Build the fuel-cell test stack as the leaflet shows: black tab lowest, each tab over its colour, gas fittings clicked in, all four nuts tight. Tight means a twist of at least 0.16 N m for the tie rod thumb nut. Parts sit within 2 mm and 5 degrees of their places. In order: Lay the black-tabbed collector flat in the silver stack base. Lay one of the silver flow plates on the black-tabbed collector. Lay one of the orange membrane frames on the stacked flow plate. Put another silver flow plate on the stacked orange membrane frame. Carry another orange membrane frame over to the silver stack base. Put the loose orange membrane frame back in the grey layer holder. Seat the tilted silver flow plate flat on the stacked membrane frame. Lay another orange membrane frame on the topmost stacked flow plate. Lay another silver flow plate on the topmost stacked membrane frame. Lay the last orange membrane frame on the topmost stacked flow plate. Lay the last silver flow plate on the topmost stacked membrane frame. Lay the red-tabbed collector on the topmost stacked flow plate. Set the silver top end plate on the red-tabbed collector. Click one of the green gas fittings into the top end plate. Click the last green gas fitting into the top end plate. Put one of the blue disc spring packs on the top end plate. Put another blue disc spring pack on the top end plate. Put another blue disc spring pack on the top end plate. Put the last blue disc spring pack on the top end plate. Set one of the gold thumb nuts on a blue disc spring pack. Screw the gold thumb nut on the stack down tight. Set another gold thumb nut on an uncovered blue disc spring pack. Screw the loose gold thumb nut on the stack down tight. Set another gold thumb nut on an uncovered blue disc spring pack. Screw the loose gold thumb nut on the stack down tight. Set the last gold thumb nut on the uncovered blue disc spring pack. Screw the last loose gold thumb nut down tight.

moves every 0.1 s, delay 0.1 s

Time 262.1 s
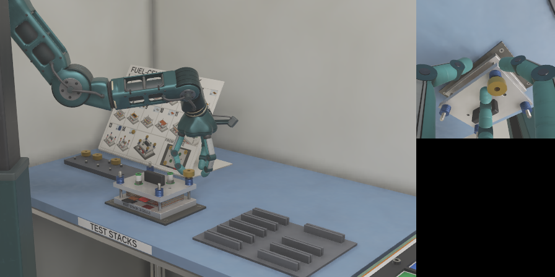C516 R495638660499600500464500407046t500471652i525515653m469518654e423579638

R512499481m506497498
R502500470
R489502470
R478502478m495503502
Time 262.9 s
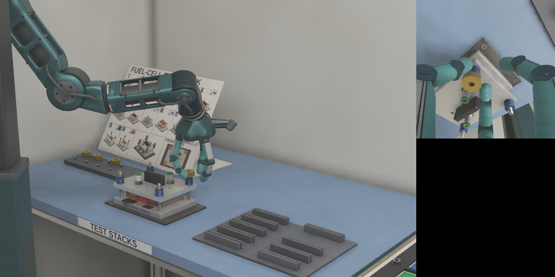C516 R492638651500600501464501407041t500471652i525515653m476514652e420581634

R511501522
R519500518m505497499
R522499508m507496498
R520499494m508495497
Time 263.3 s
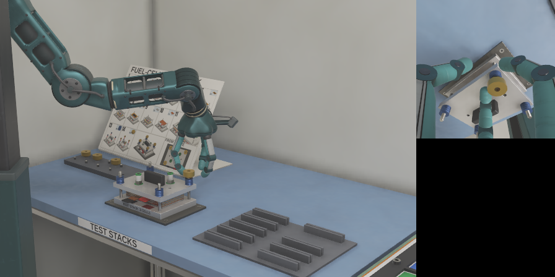C516 R496638661500600500464500407045t500471652i525515653m471517654e425578639

R512500481m506497498
R502500471
R489501470m499501501
R478502477m495503502
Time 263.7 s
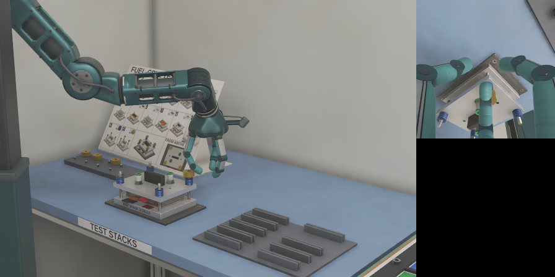C516 R500637654500600500464500407036t500471652i525515653m482510650e426577635

R473502494t500501500i498499499m496502502
R475501513t500505498i493496497m503498499
R482500519t500509497i487492495m511494496
R492500511t500501500i499499500m501500500
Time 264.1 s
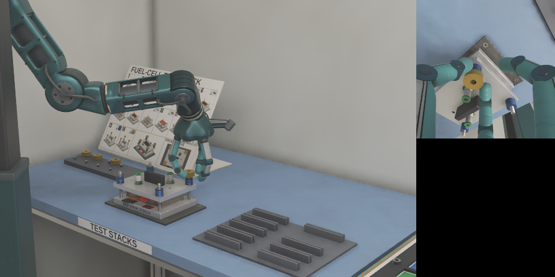C516 R489638653500600501464501407034t500474651i522513651m479512651e416583635

Rt500498502i504502502m495503502
Ri505503502
Rt500498501m495503502
Rm498501500
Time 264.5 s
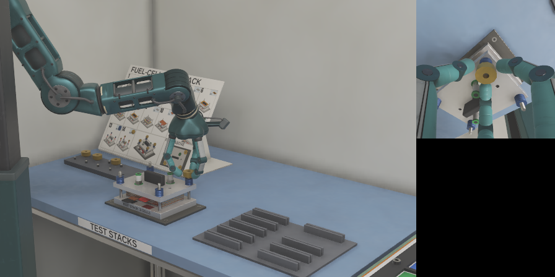C516 R488638654500600500464500407035t500474652i522513652m478513652e416584636

R500500502t500498500i502501500m498501500
R508500507t500498500
R517499513
R522499515
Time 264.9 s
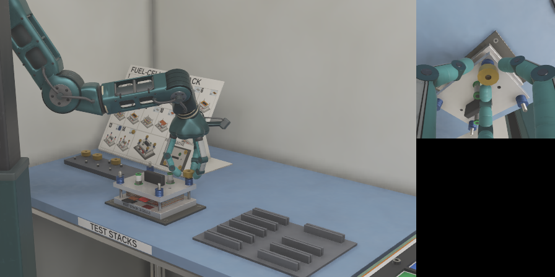C516 R490638656500600500464500407040t500472653i525514652m475514652e418583636

R523499513
R521500501m507496498
R516500488m508496498
R506500475m506497498
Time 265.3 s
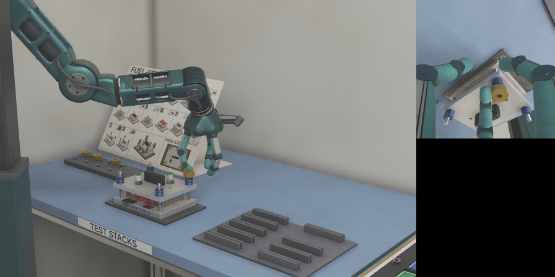C516 R498638661499600501464500407043t500471653i525514652m472516653e427577639

R495501469m502499500
R483502474
R475502485m495503502
R478501502m495503502
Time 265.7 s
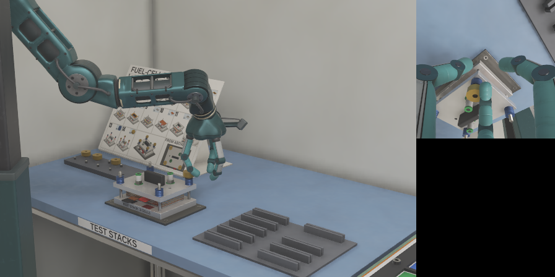C516 R498638651500600500464500407037t500471653i525514652m481511650e425578634

R487501515
R497501522m498501501
R506500524
R516500521
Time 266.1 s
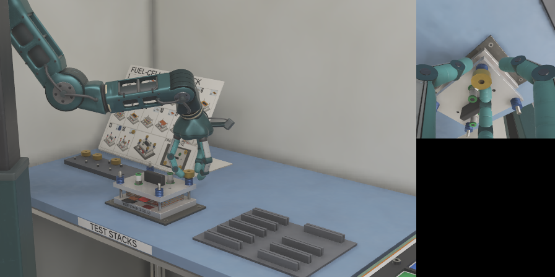C516 R491638655500600500464500407043t500471653i525514652m472516653e419582636

R522500514m505497498
R521499501m507496498
R517499488m508496497
R506500476
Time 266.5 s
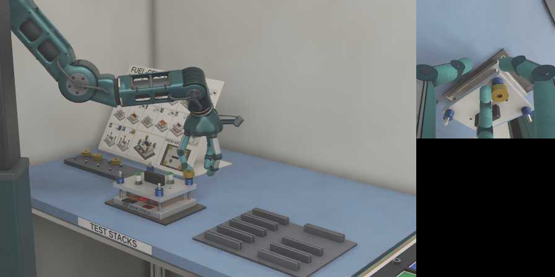C516 R498638661499600500464500407042t500471653i525514652m473515653e426577639

R495501469m502499499
R483502474m498501501
R475502485t500502500i498499500m496502503
R474501504t500504499i496498499m499500501
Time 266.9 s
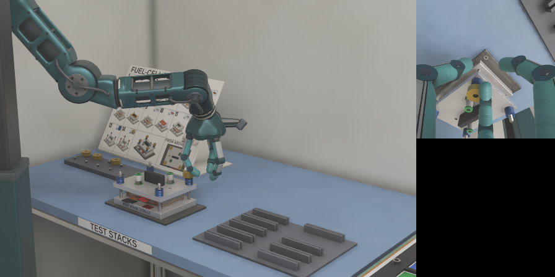C516 R498638651500600500464500407037t500471653i525514652m481511650e425578634

R477500518499496500500t500508497i490494496m506496498
R486501516499477500500t500500501i499500500m498501501
R496501506499458500500t500498501
R501500500500450501500i504503502
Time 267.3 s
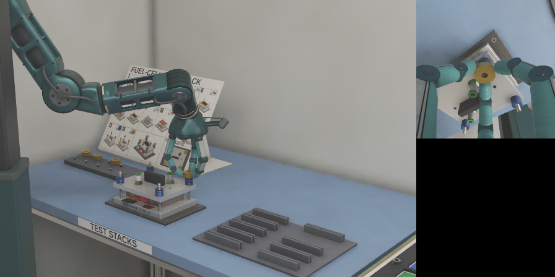C516 R488638655501600499487499401031t500476652i521512651m480511651e421581636

R502500499501448501500t500502500m501499501
R501499499501448501500t500505500m504498500
R500499500500452501500t500505500
R499499501500472500500t500505498i493496498m506496497
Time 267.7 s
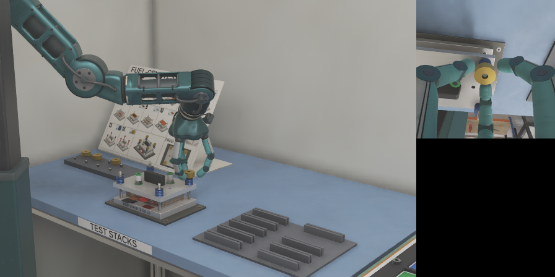C516 R488638654500600500561500421032t500477653i523513652m480512653e435569638

R499500501500496500500t500512495i483490493m515491493
R500501499500523500500t500515493i478487490m520488489
R500500499500544500500t500511495i485492493m516491491
R500500499500552500500m516491492
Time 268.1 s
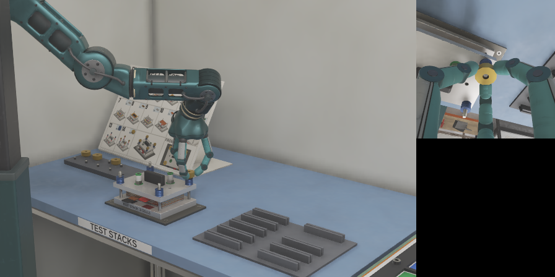C516 R488638654500600500554500416023t500481651i517510651m483510651e431574636

R500500500500554500500t500512495i486492493m516490491
R499500500500555500500t500513494i485491492m517490490
R499500500500555500500m517489490
R499500500500555499500t500512494
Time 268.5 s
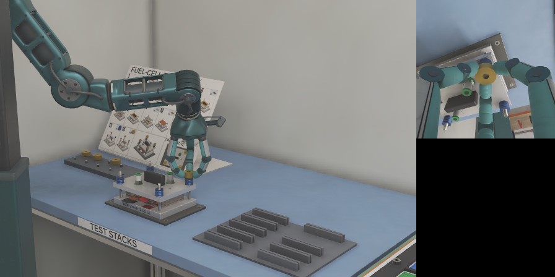C516 R488638654499600500476499403023t500481651i518510651m483510651e417583636

R499500500500554499500t500509496i489494495m512492494
R499500500500554499500t500503499i496498498m504497498
R499499500500550499500t500499500i501500500m499500500
R500500501500530499500t500499500
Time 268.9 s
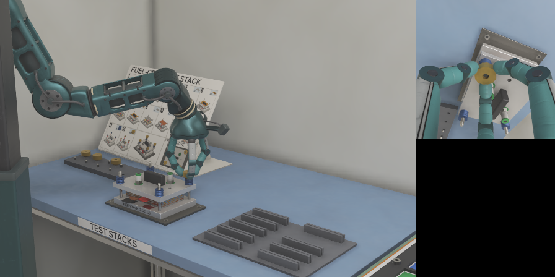C516 R488638654499600500418499443024t500480651i518510651m482510652e409587638

R500500501500506499500t500499500i501501500m498501500
R499500500499478500500t500498500i501501500m498501500
R500500500499457500500t500497500i502501500m498501500
R501500500500448500500
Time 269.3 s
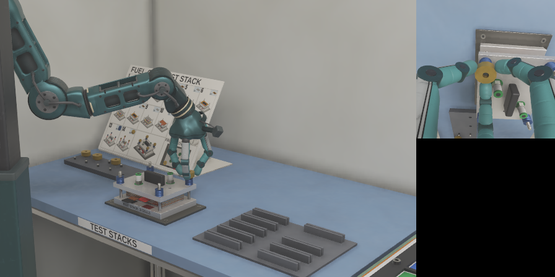C516 R488638654499600499417499445030t500477652i520512651m480511652e409587638

R501500499501446500500i501500500m499501500
R501500499501446500500t500498500i501500500m498501500
R501499499500447500500i501501501
R501499499500447500500t500498501m498501501
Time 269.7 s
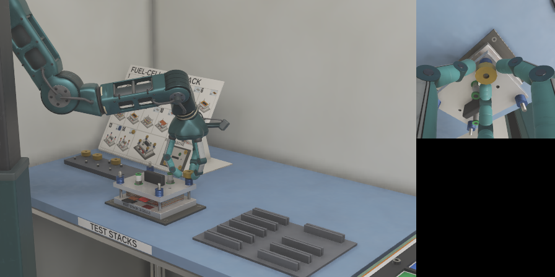C516 R488639654500600500474500404033t500475652i521512651m479512652e417583636

R501500500500446500500t500501501i499500501m501499501
R500500501500446500500t500504501i496498501m503498501
R500499501500451501500t500505500i496498500m504498500
R500499500500470501500t500504499i495497498m505497498
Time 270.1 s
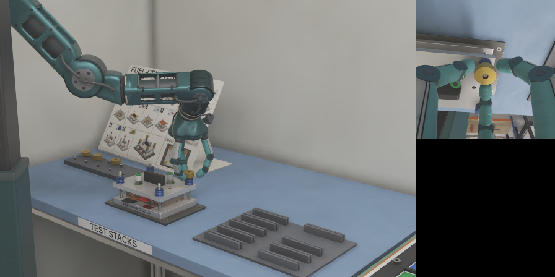C516 R488639654501600500553499415033t500475653i521512653m479512653e431573637

R500499500500495500500t500510496i487493494m513493494
R500500500500523500500t500501500i499500500m501499500
R500499499500544500500t500502499i498499499m503498499
R500499499500553500500t500506498i494496497m507496497
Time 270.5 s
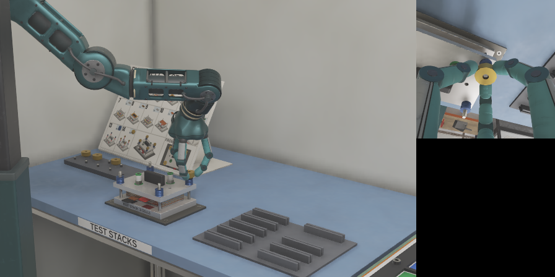C516 R488639654500600500562500421025t500479652i517510652m482510652e434571637

R500500500500554500500t500510496i489494495m511494495
R500500500500554499500t500509497i490494496m509495496
R500500500500554499500i491495496
R499500500500554499500t500507497i493495497m507496497
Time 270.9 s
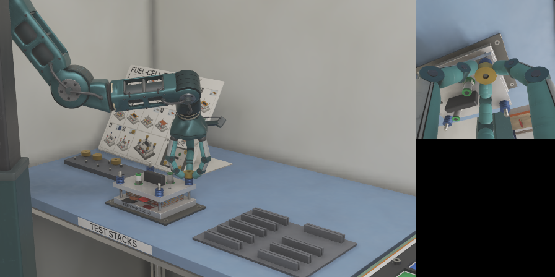C516 R488639654499600499486499401024t500479652i517510652m483510652e420581636

R499500500500553500500t500505498i495497498m505497498
R499500500500553500500t500502499i498499499m502499499
R500500500500550499500t500499500i500500499m499500500
R500500500500531499500t500499500i501501500m499501500
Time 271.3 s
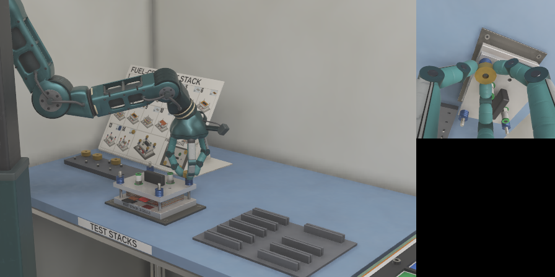C516 R488638654499600500418499443025t500479653i518510652m482510652e409587638

Rt500498500i502501500m499501500
R499500501500502500500t500497500i502501500m498501500
Rt500496500i503502500m497502500
hold
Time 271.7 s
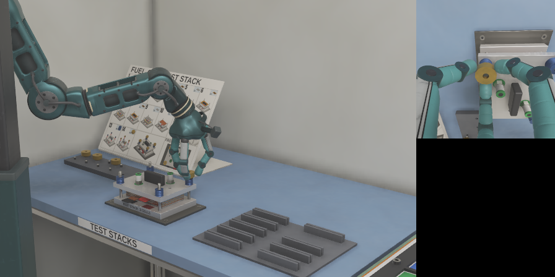C516 R488638654501600501405501468030t500476653i520512652m480512652e406588639

Rt500498500
hold
R499500500i501501500
R499500499m499501500
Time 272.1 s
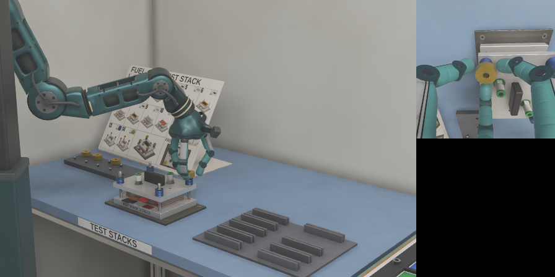C516 R488638654500600500405501468036t500473653i522513652m478513652e406588639

hold
hold
hold
R500500500500499500500
R500500500500494500500
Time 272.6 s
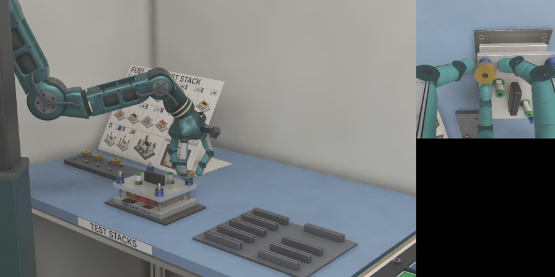C516 R488638654500600500405500467037t500473653i523513652m477513652e406588639

R500501500499475501500
R500501500499456501500
R500500499500448500500
R501499499501447500500
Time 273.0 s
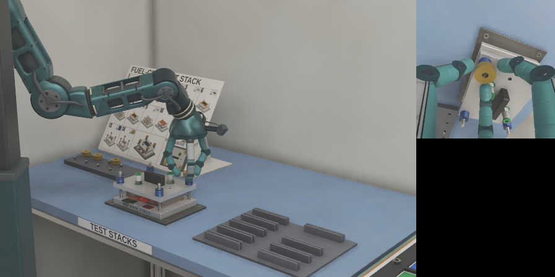C516 R488639654499600499430499429037t500473653i523513652m477513652e409587638

R501499500501447500500
R501500500501446500500
R501500500500446500500
R501499500500446500500t500503500i498499500m502499500
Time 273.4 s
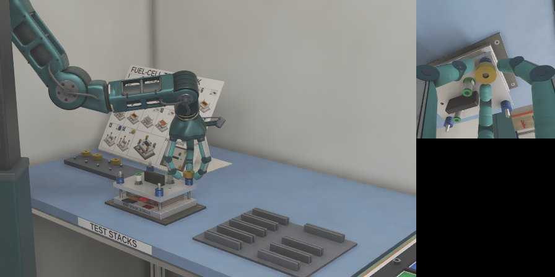C516 R488639654500600500504500400037t500473653i523513652m477513652e421581635

R500499500500446501500t500505500i496498500m504498500
R500500500500451501500t500505500
R500499500500471500500i496498500m504498500
R500499501500495500500t500506498i493496497m508496497
